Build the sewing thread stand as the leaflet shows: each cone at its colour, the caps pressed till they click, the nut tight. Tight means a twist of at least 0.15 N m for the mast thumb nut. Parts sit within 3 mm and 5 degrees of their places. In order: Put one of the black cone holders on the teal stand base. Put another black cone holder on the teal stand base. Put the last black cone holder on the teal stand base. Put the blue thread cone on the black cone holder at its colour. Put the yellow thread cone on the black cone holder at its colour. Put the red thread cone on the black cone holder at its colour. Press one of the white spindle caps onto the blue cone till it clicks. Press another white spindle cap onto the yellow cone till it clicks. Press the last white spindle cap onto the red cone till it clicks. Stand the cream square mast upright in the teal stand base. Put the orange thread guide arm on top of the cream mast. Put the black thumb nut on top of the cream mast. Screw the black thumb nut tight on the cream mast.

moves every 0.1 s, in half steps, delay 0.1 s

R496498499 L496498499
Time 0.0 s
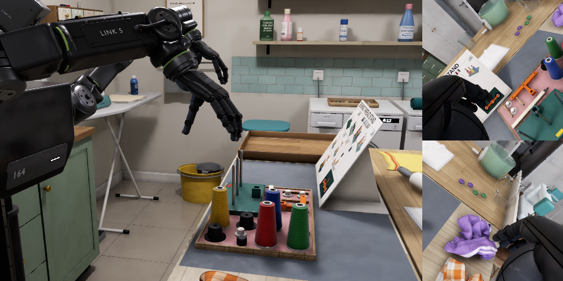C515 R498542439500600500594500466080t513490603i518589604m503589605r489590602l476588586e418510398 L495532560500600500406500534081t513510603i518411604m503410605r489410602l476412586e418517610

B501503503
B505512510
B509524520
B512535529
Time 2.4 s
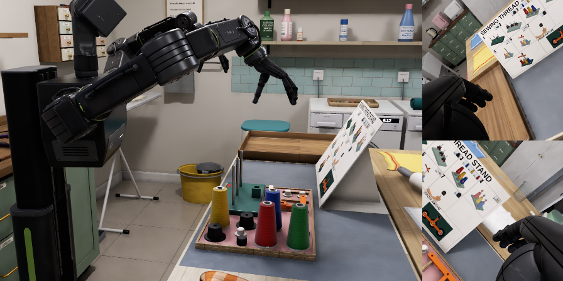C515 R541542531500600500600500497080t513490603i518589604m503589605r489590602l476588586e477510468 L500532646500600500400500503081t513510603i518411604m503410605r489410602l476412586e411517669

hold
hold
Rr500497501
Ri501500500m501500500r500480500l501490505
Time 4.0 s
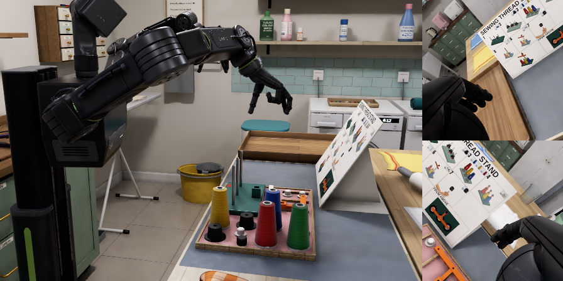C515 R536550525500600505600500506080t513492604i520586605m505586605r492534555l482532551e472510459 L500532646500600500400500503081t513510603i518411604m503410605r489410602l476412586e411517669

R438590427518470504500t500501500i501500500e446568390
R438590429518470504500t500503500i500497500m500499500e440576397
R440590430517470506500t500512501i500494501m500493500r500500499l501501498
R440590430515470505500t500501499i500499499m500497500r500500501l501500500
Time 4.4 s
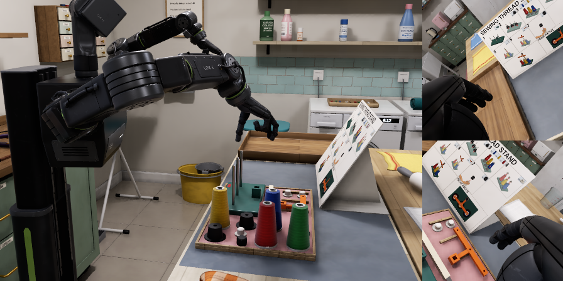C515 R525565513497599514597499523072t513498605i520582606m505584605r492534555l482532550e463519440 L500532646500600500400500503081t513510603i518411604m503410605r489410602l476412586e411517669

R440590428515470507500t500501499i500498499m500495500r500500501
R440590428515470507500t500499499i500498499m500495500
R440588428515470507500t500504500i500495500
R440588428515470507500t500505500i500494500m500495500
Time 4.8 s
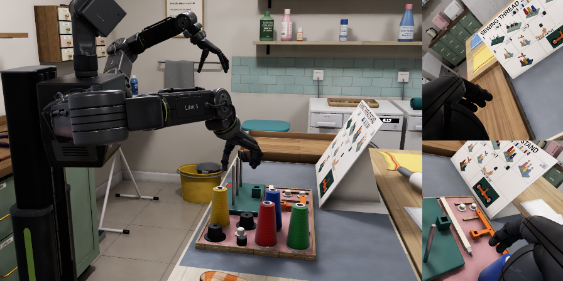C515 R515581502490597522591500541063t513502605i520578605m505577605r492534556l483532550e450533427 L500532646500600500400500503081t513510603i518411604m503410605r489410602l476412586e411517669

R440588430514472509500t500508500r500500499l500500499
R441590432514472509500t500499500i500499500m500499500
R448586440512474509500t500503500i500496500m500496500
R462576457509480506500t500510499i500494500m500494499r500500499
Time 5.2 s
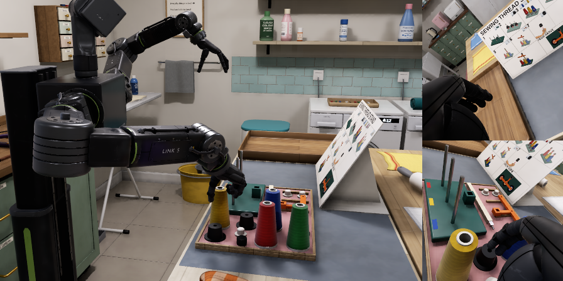C515 R505596490481594528583500556055t513506605i520573605m505574605r492533555l482532550e437544420 L500532646500600500400500503081t513510603i518411604m503410605r489410602l476412586e411517669

R477560475t500499500i500499500m500499500r500501500
R488536487t500499500i500499500m500499500r500500501
R495516495500498500500i500501500r500500501
hold
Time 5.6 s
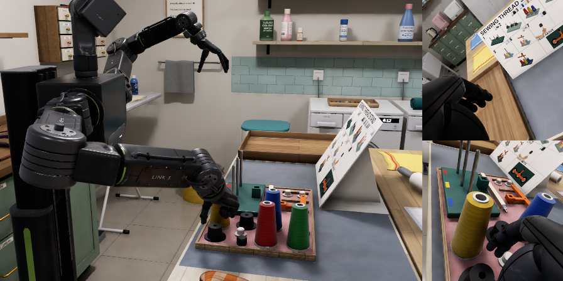C515 R501606485477593530579500561049t513508605i520570605m505570605r492534555l482532550e432548418 L500532646500600500400500503081t513510603i518411604m503410605r489410602l476412586e411517669

hold
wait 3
R496498501
hold
hold
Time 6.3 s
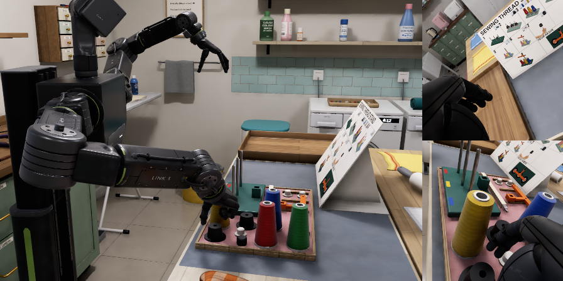C515 R501606485477593530579500561048t513509605i520570605m505570605r492534556l482532550e432548418 L500532646500600500400500503081t513510603i518411604m503410605r489410602l476412586e411517669

R498498500
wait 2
R500514500
R502530502500500502500
R502540502e522500503
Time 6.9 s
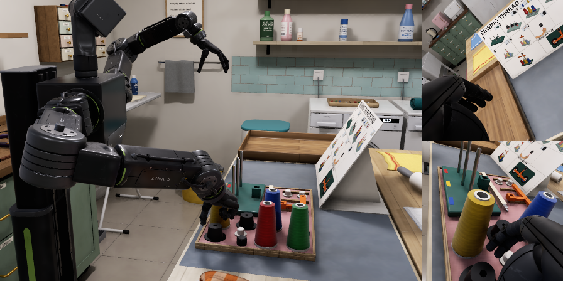C515 R501607485477593530579500561048t513509605i520570605m505570605r492534556l482532550e432548418 L500532646500600500400500503081t513510603i518411604m503410605r489410602l476412586e411517669

R502538502t500503500i500497500m500497500
R500526500t500508500i500491500m500492500
R498516500t500512500i500488500m500488500
Rt500508500i500492500m500492500
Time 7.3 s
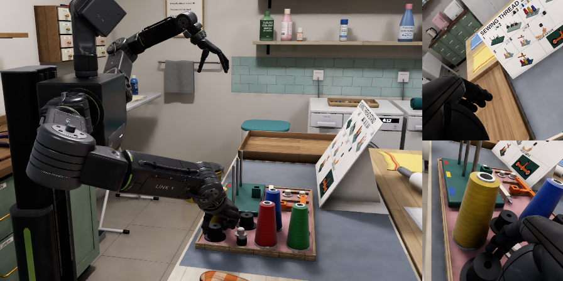C515 R501613486476593530579501561038t513514605i520564605m505564605r492534556l482532550e435548419 L500532646500600500400500503081t513510603i518411604m503410605r489410602l476412586e411517669

Rt500507499m500497500r500500499
Rt501515496i499494498m500494497r500500498l500501498
Rt502525492i499489497m499489496r500500497l501500498
Rm499489496l501500498
R498496500t502525492i498486497m500487496r500500498l500500498
R498480502r500500498l500500498
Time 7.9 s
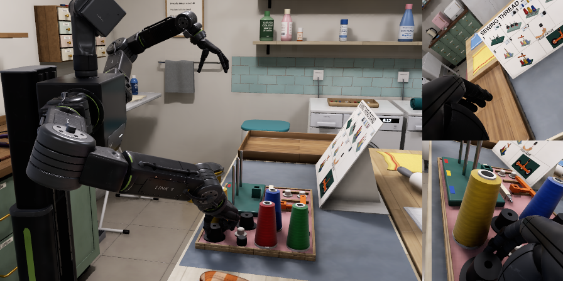C515 R501614486476593529579501561027t513520604i520560605m505560605r492534553l483533547e436548419 L500532646500600500400500503081t513510603i518411604m503410605r489410602l476412586e411517669

R498458502r500500498l500500498
R498428500i498487496r500500498l500501498
R498402500
R498384500t502526491r500500498l500501498
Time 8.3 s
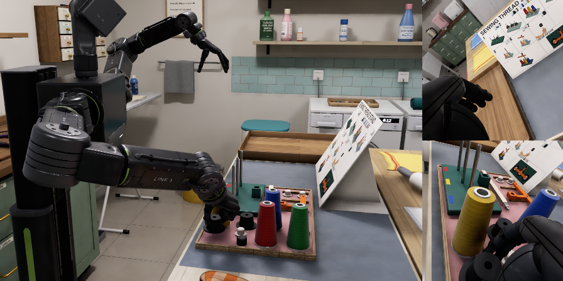C515 R501606486477593529579501561027t513519604i520559605m505559605r492533550l482534545e434547419 L500532646500600500400500503081t513510603i518411604m503410605r489410602l476412586e411517669

R499380506500498500500
R508394530498494500500
R517414561498492498500r500501499l500501499e553464518
R528440590497488497500e583456530
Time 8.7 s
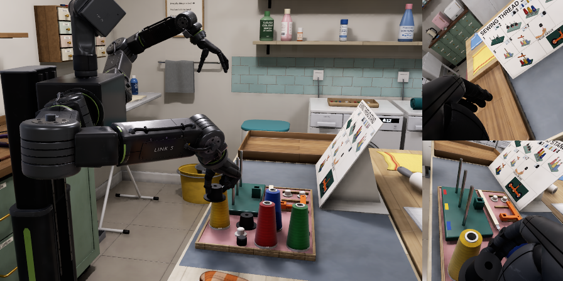C515 R502586488477593528578501563027t513519604i520559605m505559605r492533549l482534543e432544418 L500532646500600500400500503081t513510603i518411604m503410605r489410602l476412586e411517669

R534458610497488497500e599456542
R536468618497486497500e605458552
R533472622497486495500r499501499e603458561
R531476619497486495500e598458568
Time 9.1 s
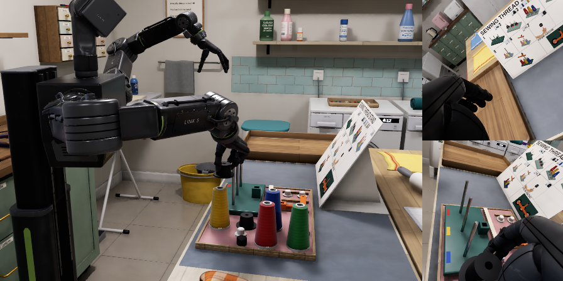C515 R508579507476594524573502569027t513519604i520559605m505559605r492534548l482535543e448536425 L500532646500600500400500503081t513510603i518411604m503410605r489410602l476412586e411517669

R531482613499486496500
R524498587499490496500
R516512559501494496500
R508516528
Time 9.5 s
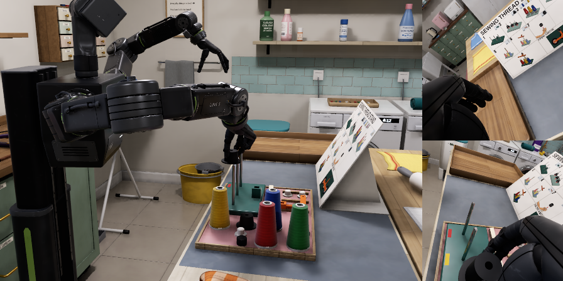C515 R513577525476595520567501574027t513519604i520559605m505559605r491535547l482535543e464530437 L500532646500600500400500503081t513510603i518411604m503410605r489410602l476412586e411517669

hold
hold
hold
hold
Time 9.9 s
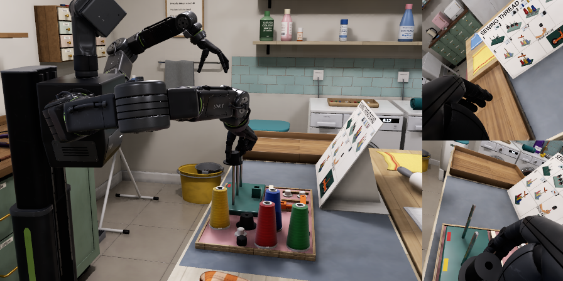C515 R514579527477595521567500574027t513519604i520559605m505559605r491535547l482535543e467531439 L500532646500600500400500503081t513510603i518411604m503410605r489410602l476412586e411517669

hold
hold
hold
R497500497
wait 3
R498500498
R501502496498500498500
R501506496
R500508498
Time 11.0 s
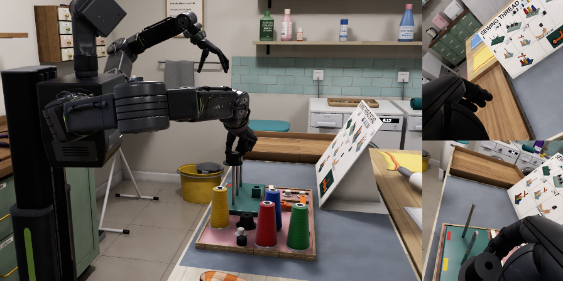C515 R514579527477595520567500574027t513519604i520559605m505559605r491535547l482535543e467531439 L500532646500600500400500503081t513510603i518411604m503410605r489410602l476412586e411517669

R498510500
R498510500
R497510497
hold
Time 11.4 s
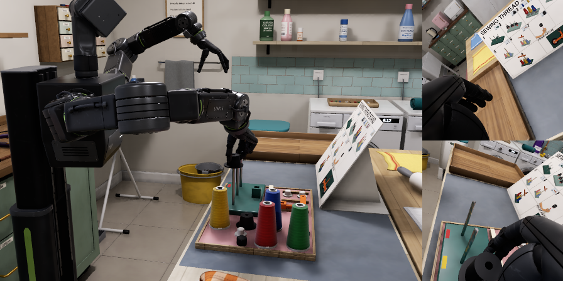C515 R515581527478595520567500574027t513519604i520559605m505559605r491535547l482535543e467532439 L500532646500600500400500503081t513510603i518411604m503410605r489410602l476412586e411517669

hold
hold
hold
R498520500
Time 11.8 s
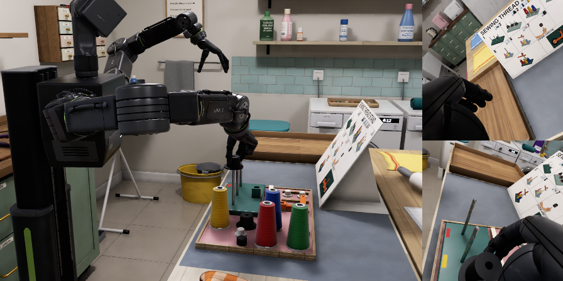C515 R515582527478595520567500574027t513520604i520559605m505560605r491535547l482535543e467532439 L500532646500600500400500503081t513510603i518411604m503410605r489410602l476412586e411517669

R498544500
R500574498505500505500e513536505
R501592496510500510500e512546503
R501602496510500510500
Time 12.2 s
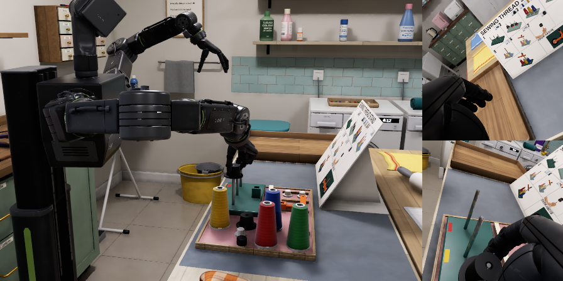C515 R515590527476595521567500574027t513520604i520559605m505560605r491535547l482535543e468535439 L500532646500600500400500503081t513510603i518411604m503410605r489410602l476412586e411517669

R500602498
R498584500
R498564500500500500500t502519495i499489498m499490497r500501500
R498536500t501507499i500496499m500497499
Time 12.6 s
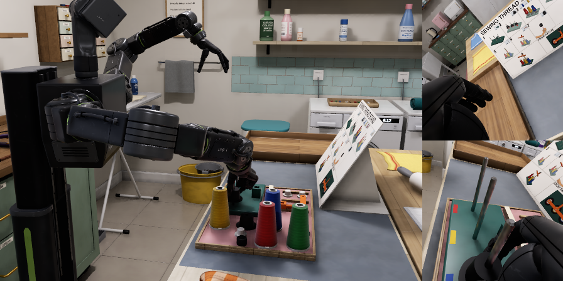C515 R515606527472593525567500574027t513520604i520559605m505560605r491535547l482535543e470544440 L500532646500600500400500503081t513510603i518411604m503410605r489410602l476412586e411517669

R498518498t500499500i500501500m500501500r500499500
Rt500499500i499502500r500499500
Rt500499500i499502500m500502500
Rt500498500i500502500m500502500
Rt500494500i500505500m500506500r500500501l500500501
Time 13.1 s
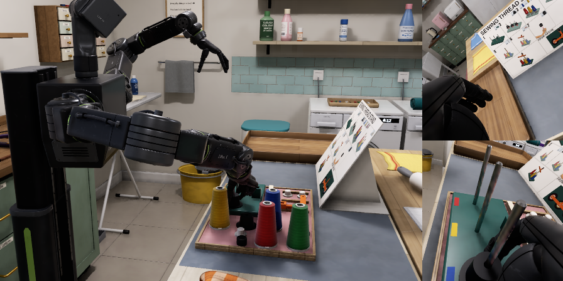C515 R515610527472593524567500575032t513517605i520562606m505561605r491535547l482535543e471546441 L500532646500600500400500503081t513510603i518411604m503410605r489410602l476412586e411517669

Rt500492500i500508500m500508500
Rt500494500i500505500m500505500r500499505l500498504
Rr500499503l501497504
R496496499r500500502l501499504
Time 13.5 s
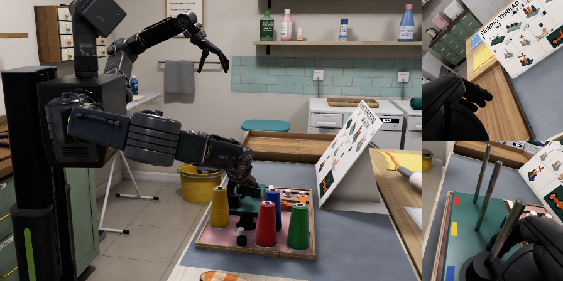C515 R515610527472593524567500575046t513510605i520569606m505569605r491534549l481534544e471546441 L500532646500600500400500503081t513510603i518411604m503410605r489410602l476412586e411517669

R496480499497498497500t500501500r500501503l501500503
R497460497493494492500t500501500
R501438488489488485500
R501428476484484478500t500499500r500500502l500500501e484452488
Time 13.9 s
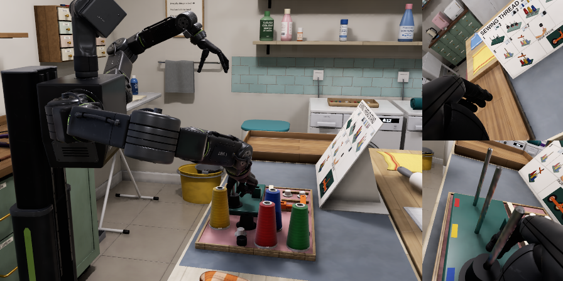C515 R515607527473594522566501575046t513510605i520569606m505569605r492534553l482533549e470545441 L500532646500600500400500503081t513510603i518411604m503410605r489410602l476412586e411517669

R505434460481480473500t500499500
R507448448480480471500
R511468439480478471500r500499501
R513484431480478471500i500501500m500501500
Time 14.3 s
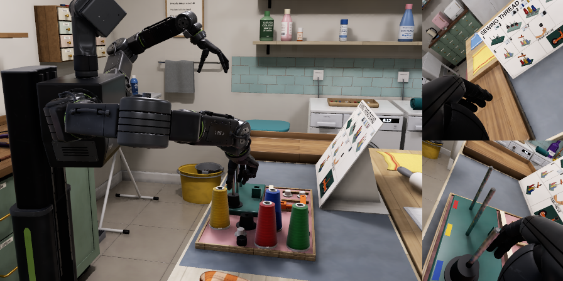C515 R516597521486598510558500582046t513510605i520569606m505569605r492534555l482533550e467537438 L500532646500600500400500503081t513510603i518411604m503410605r489410602l476412586e411517669

R513500429482478471500
R513514431482480470500
R511536441484480470500e471512475
R508552453486482470500
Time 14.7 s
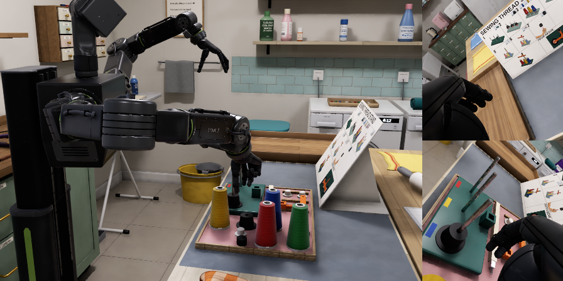C515 R519596509503600499546500589047t513509605i520569606m505570605r492534556l482533550e461538433 L500532646500600500400500503081t513510603i518411604m503410605r489410602l476412586e411517669

R502556470489486477500
R499550485493490484500
R497532495
R498516500
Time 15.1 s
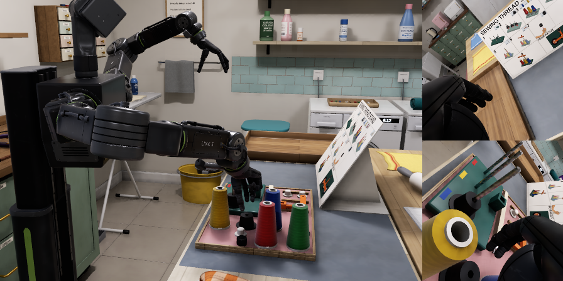C515 R521605502518598493538500593047t513509605i520570606m505570605r492534556l482533550e458541430 L500532646500600500400500503081t513510603i518411604m503410605r489410602l476412586e411517669

hold
R498500500
hold
R498500500
R498514498498500500500
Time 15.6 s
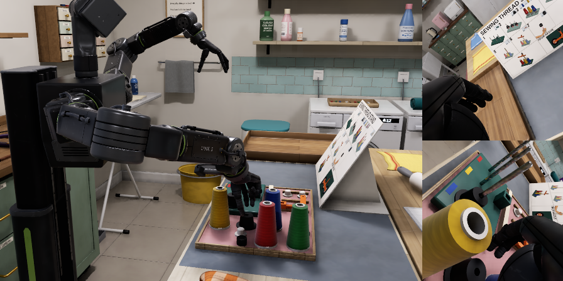C515 R521607502519598492537500593047t513509605i520570606m505570605r492533556l482533550e458542430 L500532646500600500400500503081t513510603i518411604m503410605r489410602l476412586e411517669

R498528498
R500538498
R500536500t500503500i500498500m500497500
R498526500t500508500i500492500m500492500
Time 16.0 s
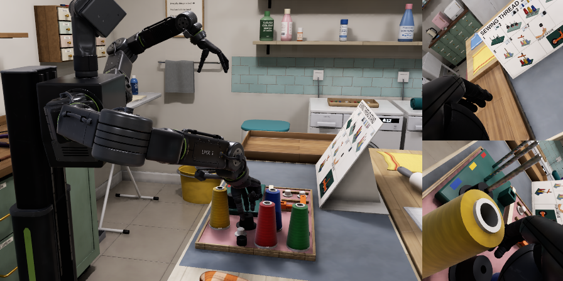C515 R521611502519598492537501593047t513509605i520570606m505570605r492534556l482533550e459543431 L500532646500600500400500503081t513510603i518411604m503410605r489410602l476412586e411517669

R498514500t500512500i500488500m500488500
Rt500502500i500497500m500497500
Rt500508498i499496499m500496499r500500499
Rt501517495i499493498m500493497r500500497l500500498
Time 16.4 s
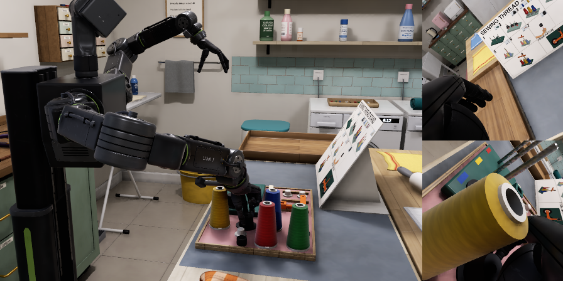C515 R521614502519598492537501593031t513517605i520561606m505561605r492534556l482533550e460545431 L500532646500600500400500503081t513510603i518411604m503410605r489410602l476412586e411517669

R498500498t502526492i499487497m500488496
Rm500488496r500500497l501500498
R496496499t502524493i498486497m500487496l501501498
R496480499t502524492r500500498
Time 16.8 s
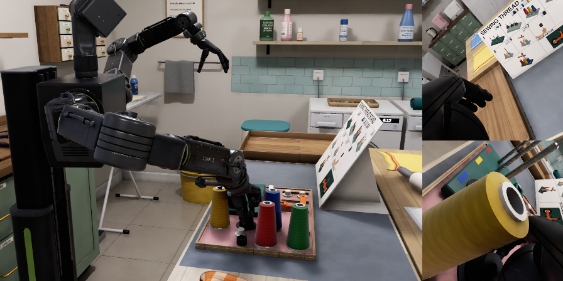C515 R521614502519598492537501593028t513520604i521560605m505560605r492533553l482533548e460545431 L500532646500600500400500503081t513510603i518411604m503410605r489410602l476412586e411517669

R498458500r500500498l500500498e495480497
R498426498e487466493
R498402502t503525492r500500498l500500498
R496386511
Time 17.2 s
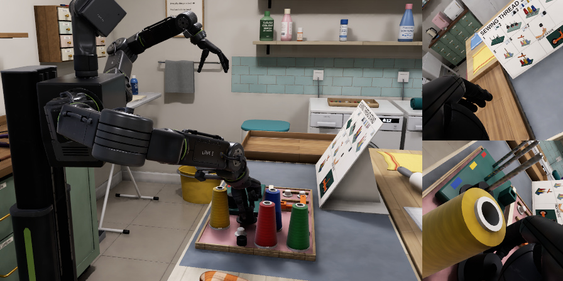C515 R521608502520598491537501593027t513520604i520560605m505560605r492533551l482533545e459542430 L500532646500600500400500503081t513510603i518411604m503410605r489410602l476412586e411517669

R496382528
R495392550r500501498l500501499
R493406572502500502500e533448536
R490426592
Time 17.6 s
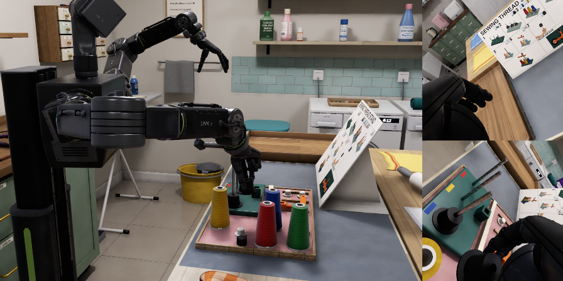C515 R521589506520598492537501593027t513520604i520560605m505560605r492534549l482534544e458535431 L500532646500600500400500503081t513510603i518411604m503410605r489410602l476412586e411517669

R489442606502500502500
R489456616502500502500
R488466620502500502500e560458581
R489478618502500502500e557462586
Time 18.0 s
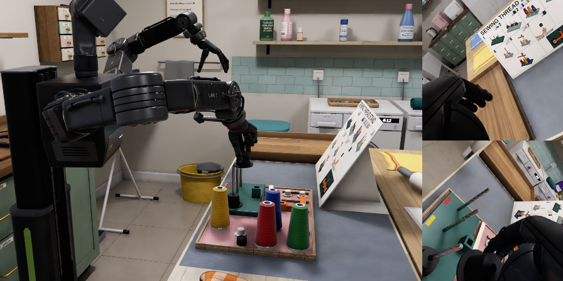C515 R520578523518598492537501593027t513520604i520560605m505560605r492534548l482535543e467527441 L500532646500600500400500503081t513510603i518411604m503410605r489410602l476412586e411517669

R488492610502500502500e551472585
R488512581e539490564
R491526549e526504538
R493524521r500501499l500501499e515508517
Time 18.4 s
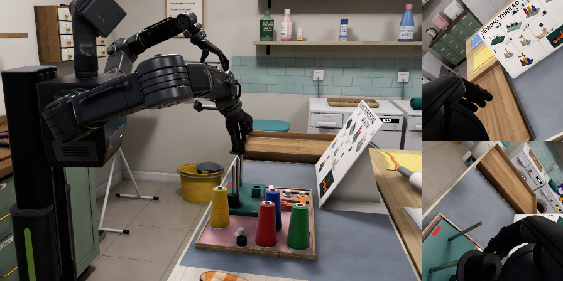C515 R518576543516598492537502593027t513520604i520560605m505560605r492534548l482535543e476521455 L500532646500600500400500503081t513510603i518411604m503410605r489410602l476412586e411517669

R497514505e507506506
Re502502500
R498500498502500500500
hold
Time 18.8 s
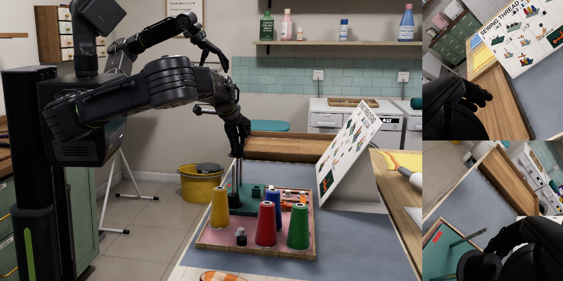C515 R518579546516598492537501593027t513520604i520560605m505560605r492535547l482536543e478522458 L500532646500600500400500503081t513510603i518411604m503410605r489410602l476412586e411517669

hold
hold
R498502498502500500500
R500508498
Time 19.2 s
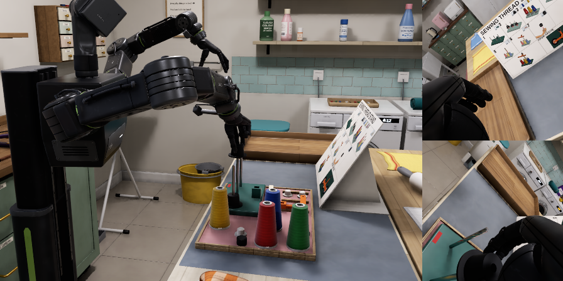C515 R518579546516598493537501593027t513520604i520560605m505560605r492535547l482536542e478522457 L500532646500600500400500503081t513510603i518411604m503410605r489410602l476412586e411517669

R502512498502500502500
R500514498
R498512500
hold
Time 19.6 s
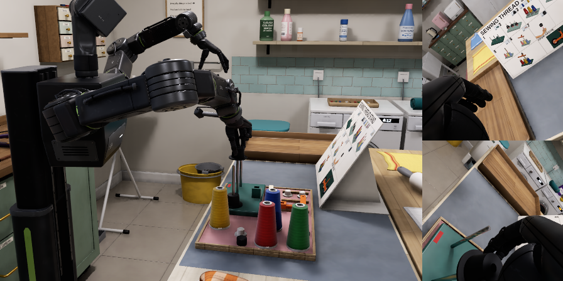C515 R518581546515599494537500593027t513520604i520560605m505560605r492535547l482536542e478524457 L500532646500600500400500503081t513510603i518411604m503410605r489410602l476412586e411517669

hold
hold
R497516497502500500500
R497532497503500505500
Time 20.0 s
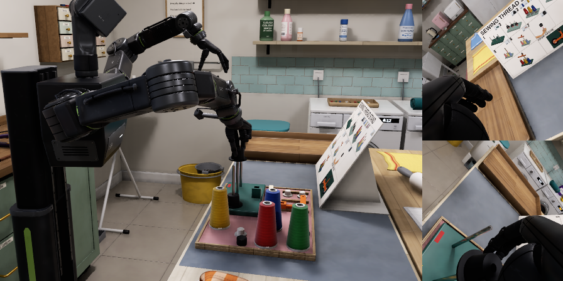C515 R518582546515599494537500593027t513520604i520560605m505560605r492535547l482536542e479524458 L500532646500600500400500503081t513510603i518411604m503410605r489410602l476412586e411517669

R499540496507500516500
R503538497513500527500
R503534495515500536500
R503532495516500538500
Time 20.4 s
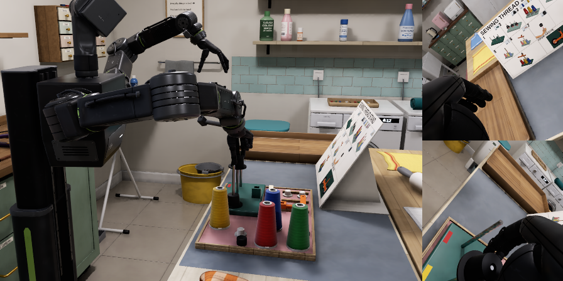C515 R518588546504600498537500593027t513520604i520560605m505560605r492535547l482536542e480529457 L500532646500600500400500503081t513510603i518411604m503410605r489410602l476412586e411517669

R503532497518500541500
R503534497518500541500
R503536497518500541500e510562508
R503544497516500538500e512560513
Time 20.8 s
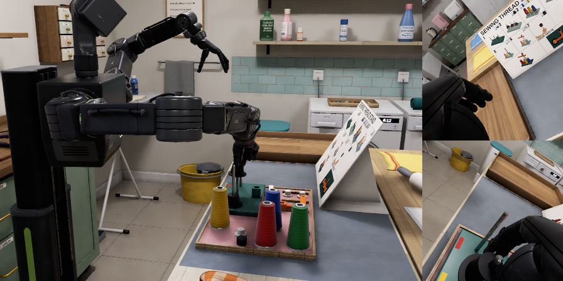C515 R518594546480598508537500593027t512520604i520559605m505560605r492535547l482536542e482540457 L500532646500600500400500503081t513510603i518411604m503410605r489410602l476412586e411517669

R501560496511500527500
R498572498
R498568498
R498554498t503520494i499491497m500491497r500501500
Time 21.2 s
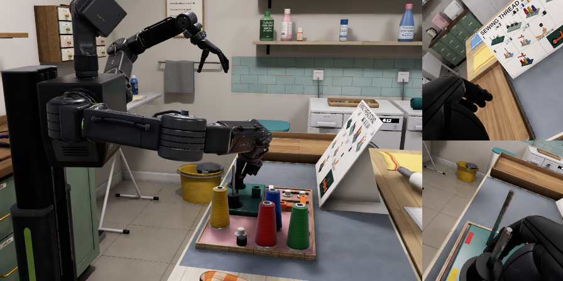C515 R519604546466593514537500593027t512520604i520559605m505560604r492535547l482536542e483550458 L500532646500600500400500503081t513510603i518411604m503410605r489410602l476412586e411517669

R498534498t501507498i500497499m500497499
Rt500499500i500501500m500501500r500499500
R497506497r500499500
Rt499499500i499502500m500502500
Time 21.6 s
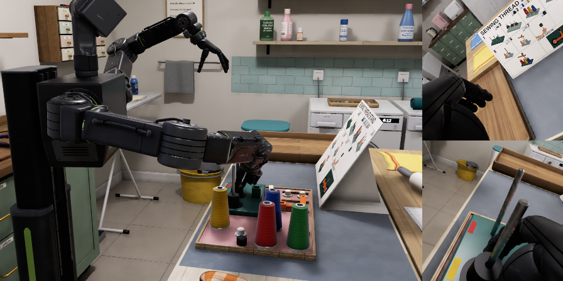C515 R519610546466593514537500593030t513518604i521560605m505561604r492535547l482536542e483554459 L500532646500600500400500503081t513510603i518411604m503410605r489410602l476412586e411517669

Rt500498500i499502500m500502500
R498500498t500494500i500505500m500506501r500500501l500499501
Rt500492500i500508500m500510501r500499503l501497502
Rt500494500i500506500m500507501r499501504l501498504
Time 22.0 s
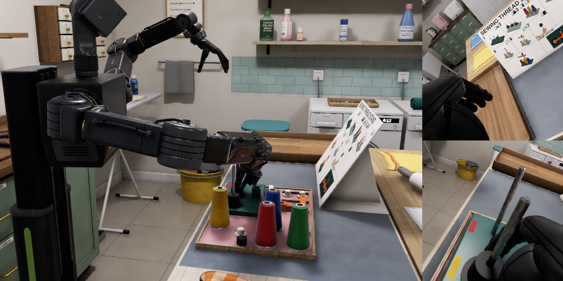C515 R518611545466593514537500593039t513514604i520565606m505566605r492535548l482535543e483554459 L500532646500600500400500503081t513510603i518411604m503410605r489410602l476412586e411517669

R498498500m500502500r500499505l500500504
R498494498m500498500l500500504
R502478490498502498500t500501500r500500502
R509458479497504493500t500501500r500500502l500499502
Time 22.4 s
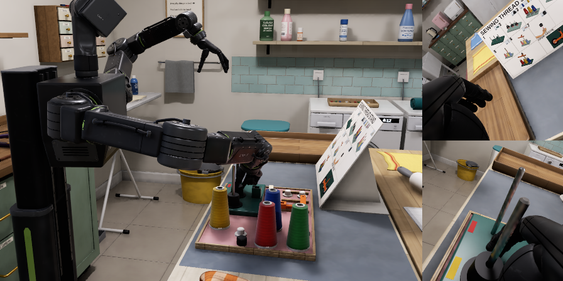C515 R519610545466593514537500593047t513509604i520569605m505569605r492534553l482533548e483554459 L500532646500600500400500503081t513510603i518411604m503410605r489410602l476412586e411517669

R526444455495510487500e489454473
R542438429492514480500t500499500r500500502l500500501
R554440409489516475500
R557446398486518472500
